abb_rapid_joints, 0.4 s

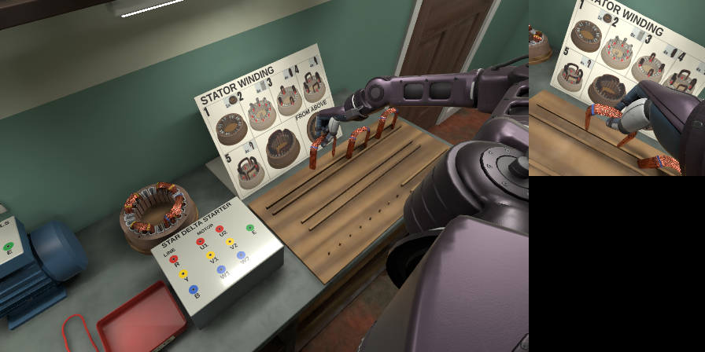R joints 100 114 -123 94 104 -28 1, 307 -536 144, 14 29 -95, 90 -44 0, 1, tips 13 28 105, 13 46 106, 5 37 58, -8 35 51, -18 34 46. Torso joints 738. Base. Camera 161 58 674, 32 -59 -74, -90 -43 -4
MoveAbsJ [99.7,113.9,-122.6,94.3,103.7,-28.3,0.8], vmax, fine, tool0;
g_MoveTo 0.6;
Set_thumb [12.5,28.3,104.7];
Set_index [13.4,46.4,106.2];
Set_middle [5.5,36.8,57.8];
Set_ring [-8.0,34.9,50.8];
Set_little [-17.7,34.1,46.0];
Set_torso [737.9];
Set_base [0.0,0.0,0.0];

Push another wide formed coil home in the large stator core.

MoveAbsJ [92.0,113.0,-111.9,107.9,82.1,-30.3,30.9], vmax, fine, tool0;
g_MoveTo 0.4;
Set_thumb [13.4,35.5,102.7];
Set_index [14.1,41.2,104.7];
Set_middle [5.4,36.8,57.7];
Set_ring [-8.1,34.9,50.7];
Set_little [-17.4,34.2,45.9];
Set_torso [738.7];
